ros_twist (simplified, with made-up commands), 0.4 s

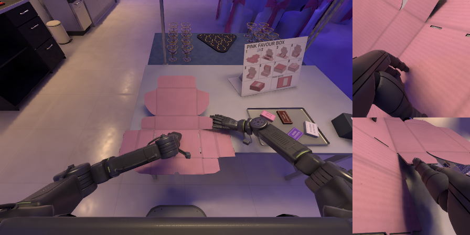R 531 -239 763, 17 28 -94, 50 80 33, 24, tips 47 87 63, 21 120 82, 3 128 85, -15 122 82, -33 103 72. L 424 -5 791, -1 0 -100, -97 25 0, 58, tips 12 9 103, 12 -88 104, 5 -36 63, -8 -34 55, -18 -32 50. Base. Head 0 53. Camera 126 -2 1415, 60 0 -80, 0 -100 0

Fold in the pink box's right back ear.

right_twist: {linear: {x: -0.077, y: 0.030, z: 0.078}, angular: {x: -0.08, y: 0.06, z: 0.01}}
right_gripper: {position: 0.025}
right_thumb: {thumb_x: 0.000, thumb_y: 0.000, thumb_z: 0.000}
right_index: {index_x: 0.004, index_y: 0.003, index_z: -0.004}
right_middle: {middle_x: 0.000, middle_y: 0.000, middle_z: 0.000}
right_ring: {ring_x: 0.000, ring_y: 0.000, ring_z: 0.000}
right_little: {little_x: 0.000, little_y: 0.000, little_z: 0.000}
left_twist: {linear: {x: 0.000, y: 0.000, z: 0.000}, angular: {x: 0.00, y: 0.00, z: 0.00}}
left_gripper: {position: 0.043}
left_thumb: {thumb_x: 0.000, thumb_y: 0.000, thumb_z: 0.000}
left_index: {index_x: 0.000, index_y: 0.000, index_z: 0.000}
left_middle: {middle_x: 0.000, middle_y: 0.000, middle_z: 0.000}
left_ring: {ring_x: 0.000, ring_y: 0.000, ring_z: 0.000}
left_little: {little_x: 0.000, little_y: 0.000, little_z: 0.000}
cmd_vel: {linear: {x: 0.000, y: 0.000}, angular: {z: 0.000}}
head: {pan: 0.00, tilt: 0.00}
